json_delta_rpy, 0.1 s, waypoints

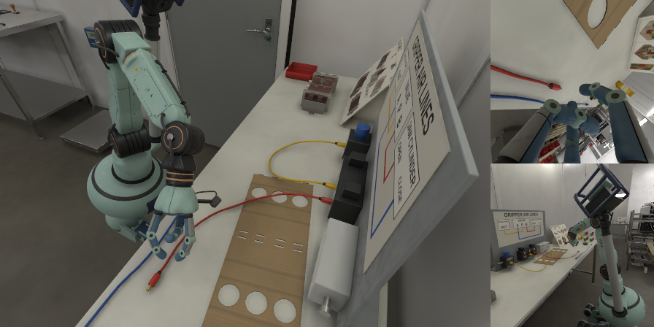R 417 -334 84, 18 -64 -75, 21 -72 67, 31, tips 0 28 102, 18 11 146, -18 10 146. Base. Camera 678 -542 618, -29 68 -67, 92 40 1

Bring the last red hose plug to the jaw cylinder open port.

{"arm": {"position": {"x": -34.0, "y": -28.5, "z": -49.0}, "rotation": {"roll": -0.4, "pitch": 0.2, "yaw": -14.6}, "thumb": {"thumb_x": 0.0, "thumb_y": -0.1, "thumb_z": 0.1}, "index": {"index_x": 0.0, "index_y": 0.1, "index_z": 0.0}, "middle": {"middle_x": -0.1, "middle_y": 0.0, "middle_z": 0.0}}, "base": {"forward": -0.1, "left": 0.0, "turn_left": 0.0}}
